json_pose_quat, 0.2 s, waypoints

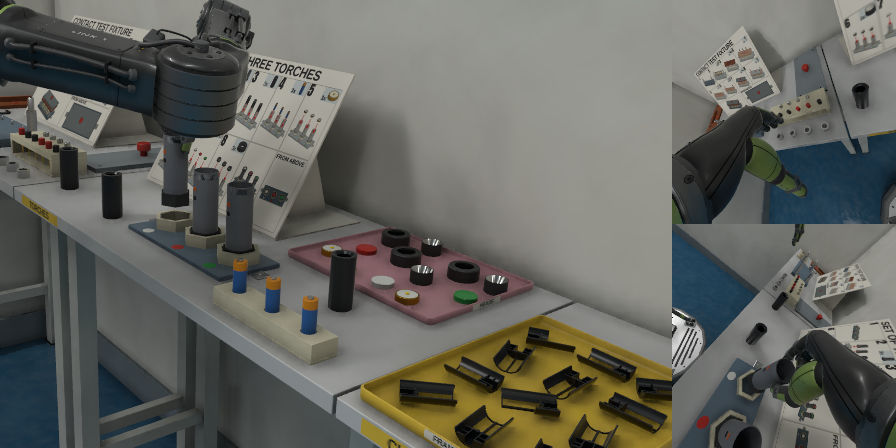R 406 -272 147, 1 1 -100, 38 93 1, 20, tips 15 22 124, 15 70 125, 7 45 63, -10 42 56, -22 42 51. L 390 216 182, 0 -1 -100, -100 0 0, 96, tips 15 12 123, 21 -106 124, 4 -106 125, -13 -107 122, -28 -104 102. Base. Camera -569 -1053 422, 85 43 -31, 47 -88 7
{"right": {"position": [0.406, -0.272, 0.147], "rotation": [0.003, 0.191, 0.981, 0.006], "gripper": 0.020, "thumb": [0.015, 0.022, 0.124], "index": [0.015, 0.070, 0.125], "middle": [0.007, 0.045, 0.063], "ring": [-0.010, 0.042, 0.056], "little": [-0.022, 0.042, 0.051]}, "left": {"position": [0.390, 0.216, 0.182], "rotation": [0.001, 0.707, -0.707, 0.003], "gripper": 0.096, "thumb": [0.015, 0.012, 0.123], "index": [0.021, -0.106, 0.124], "middle": [0.004, -0.106, 0.125], "ring": [-0.013, -0.107, 0.122], "little": [-0.028, -0.104, 0.102]}, "base": [0.000, 0.000, 0.000]}

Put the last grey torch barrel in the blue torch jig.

{"right": {"position": [0.401, -0.277, 0.136], "rotation": [-0.001, 0.186, 0.983, 0.004], "gripper": 0.005, "thumb": [0.016, 0.032, 0.123], "index": [0.016, 0.061, 0.124], "middle": [0.007, 0.044, 0.063], "ring": [-0.011, 0.043, 0.056], "little": [-0.021, 0.041, 0.051]}, "left": {"position": [0.390, 0.216, 0.181]}}
